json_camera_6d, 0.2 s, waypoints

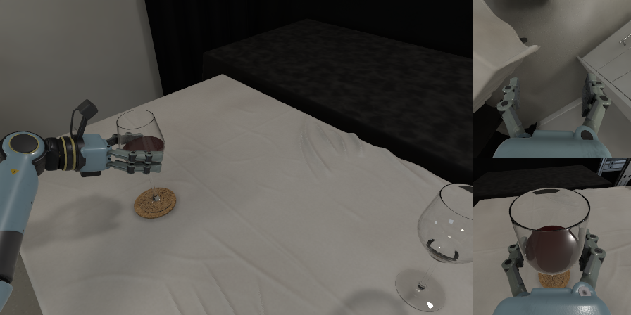R -185 -19 705, 79 -7 60, 55 50 -67, 90. L -871 -33 908, 4 80 60, -100 -2 9, 104. Camera 569, -4 -78 -62
{"right": {"position": [-0.185, -0.019, 0.705], "rotation": [0.253, -0.865, -0.434, 0.553, 0.497, -0.669], "gripper": 0.090}, "left": {"position": [-0.871, -0.033, 0.908], "rotation": [-0.086, 0.601, -0.795, -0.996, -0.020, 0.092], "gripper": 0.104}}

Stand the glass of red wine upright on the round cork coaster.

{"right": {"position": [-0.186, -0.019, 0.704], "rotation": [0.253, -0.864, -0.435, 0.553, 0.499, -0.668], "gripper": 0.102}, "left": {"position": [-0.871, -0.033, 0.908], "rotation": [-0.086, 0.601, -0.795, -0.996, -0.020, 0.092], "gripper": 0.104}}
